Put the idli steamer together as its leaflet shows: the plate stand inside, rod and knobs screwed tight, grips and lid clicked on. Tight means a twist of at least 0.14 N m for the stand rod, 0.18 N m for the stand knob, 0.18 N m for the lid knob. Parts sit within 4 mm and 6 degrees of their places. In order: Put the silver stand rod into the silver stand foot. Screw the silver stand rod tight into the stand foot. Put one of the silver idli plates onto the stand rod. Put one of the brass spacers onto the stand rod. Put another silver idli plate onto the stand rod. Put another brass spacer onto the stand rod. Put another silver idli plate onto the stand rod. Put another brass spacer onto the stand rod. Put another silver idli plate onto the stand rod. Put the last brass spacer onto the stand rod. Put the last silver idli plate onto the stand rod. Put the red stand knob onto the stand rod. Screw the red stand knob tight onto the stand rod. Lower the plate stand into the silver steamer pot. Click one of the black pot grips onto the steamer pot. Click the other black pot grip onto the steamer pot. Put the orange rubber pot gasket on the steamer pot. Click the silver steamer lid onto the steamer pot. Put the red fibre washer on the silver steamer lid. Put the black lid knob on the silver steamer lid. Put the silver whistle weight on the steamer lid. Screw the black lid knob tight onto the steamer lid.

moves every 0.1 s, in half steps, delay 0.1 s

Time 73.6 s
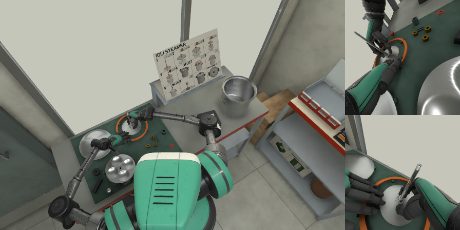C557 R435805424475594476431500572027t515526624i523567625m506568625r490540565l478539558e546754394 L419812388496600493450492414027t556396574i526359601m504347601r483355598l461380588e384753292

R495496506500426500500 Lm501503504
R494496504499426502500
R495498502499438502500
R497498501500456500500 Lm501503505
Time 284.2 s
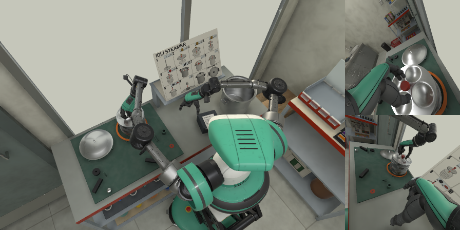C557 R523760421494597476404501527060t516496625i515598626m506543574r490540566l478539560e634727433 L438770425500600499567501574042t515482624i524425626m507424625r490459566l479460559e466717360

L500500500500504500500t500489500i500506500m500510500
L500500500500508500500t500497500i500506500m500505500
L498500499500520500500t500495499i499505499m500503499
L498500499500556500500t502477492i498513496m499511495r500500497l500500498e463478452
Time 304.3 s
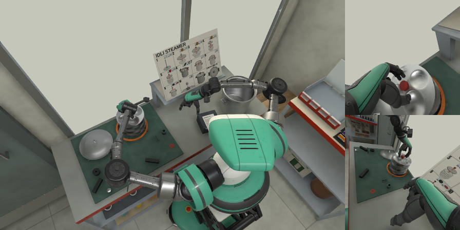C557 R523760421494597476404501527060t516496625i515598626m506543574r490540566l478539560e634727433 L438771425501600499551499414048t515485624i524422625m506421625r490460566l478461559e444716319

R502456501 L500500500499498502500t500489500i500511500m501511500
R503436503500502500500 Lt500489500i500512500m500512500
R507424508500504500500 L502498501500500500500t500490500i500510500
R515416516500506500500 Lt500498500i500505500m500506500
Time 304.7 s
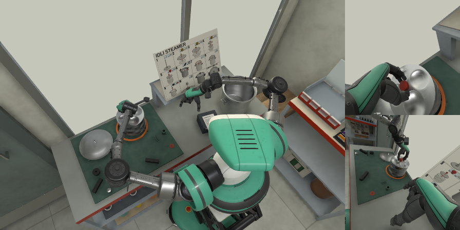C557 R523750422494597476404501528060t516496625i515598626m506543574r490540566l478539560e633724433 L438771425500600499552499415026t515475624i524433625m506433626r490460566l478461559e444716319

R521414525500510500500 Lt500496499i499503499m500504498
R530420536500514500500 L501500498t502478493i498511496m499512495r500500498l500500498
R536428545500518500500 L501496498t504463484i497518493m499518491r500500497l501500497
R546440554500522500500e526480486 L501472498t505459480i497520492m499520490r500500497e504486500
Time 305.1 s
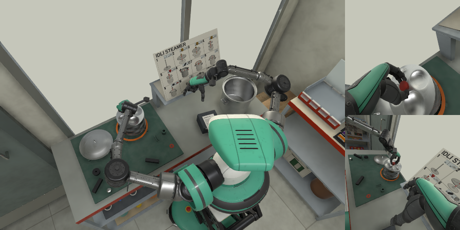C557 R529731429491597477407500538060t516496625i515598626m506543574r490540566l478539560e635718431 L438771425500600499552499414021t515472624i523436625m506435625r490460564l479461558e444716319

R551452561500524500500e532484484 L500444500t505459479i497522491m499522489r500500497l501499498e505476498
R555462563500524500500 L502412501i497523491m499523489r500500497l500500498e507472499
R558468566500526500500 L504392500t505462482i498522492m501522490r500500497l500500498e509468500
R560476567501528498500 L504390500t504465483i498521492m504519491r500500497l500500498e510470507
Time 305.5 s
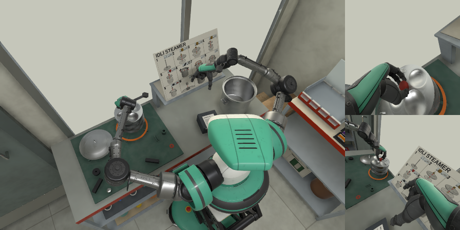C557 R539724442488597479415500552060t516496625i515598626m506543574r490540566l478539560e641716429 L437759425500600499552499415018t516470623i522436625m500438624r490460561l479460555e445713319

R560476567503528499500 L502390501t501468486i498520493m504516493r500499497l500499498e512468508
R553480562502526501500 L503396499t499473490i497515495m500514494l500499498e514466513
R546484554500522500500 L503396499500502500500t498478492i498513496m500511495r500499498l500499498e516466514
R533488539500516500500 L509398500500504500500t497482495i498511497m500510496l500499498e517468516
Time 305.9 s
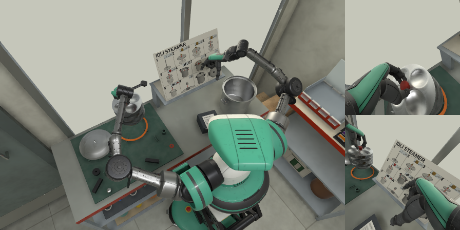C557 R550719456483597482427500568060t516496625i515598626m506543574r490540566l478539560e646716426 L438738425500600499552499414020t517471624i524436625m506436626r490459558l479459553e447706320

R521492525501510498500 L517398501500506500500t497486496i498509498m500508497r499499499e519466520
R511494509 L533404504500512500500t499487496i498507498m500507497r499499499e522464519
L548414505500520500500t501488497i499505498r499499499e521470516
L567430507500528500500r500498499e519476517
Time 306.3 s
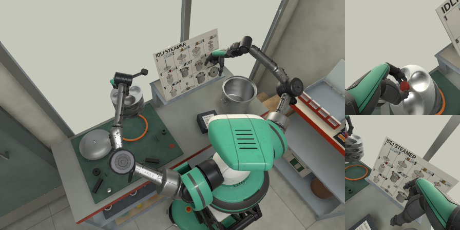C557 R554718461483597483431501572060t516496625i515598626m506543574r490540566l478539560e647716425 L444716426500600499543499410021t514473624i524437626m505435626r490458556l478458551e452698325

L582446509500534500500t502484495i498507497m501509496e516482518
L592464511500538500500t502479494i498509497m500510496r500499500e512490517
L595478513500538500500t502477492i498511496m500511495e511492514
L595500513500538500500t502488496i499507498m500506498e508498517
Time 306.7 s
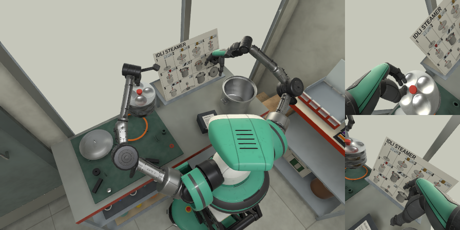C557 R554718460483597483431500572060t516496625i515598626m506543574r490540566l478539560e647716425 L460708428500600499521499402000t516457620i522444623m506444622r490457556l478458551e455695328

L595506513500540500500t499514506i501493503m501492504r500503510l501502509e507500519
L595506513499542497500t499515506e509502524
L595500513499540497500
L595500513500540500500t500505501
